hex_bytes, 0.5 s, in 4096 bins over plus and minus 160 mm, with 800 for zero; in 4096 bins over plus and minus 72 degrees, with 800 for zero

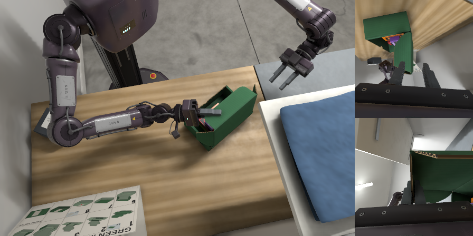R 149 844 312, 97 -23 -9, 20 95 -24, 4. L 379 850 437, -62 48 -62, 57 -26 -78, 38. Base. Camera 1054, 1 94 33, 100 -1 0

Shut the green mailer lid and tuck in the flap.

8B26A681050C7F7AC1A94803802802800800800AA5800800800
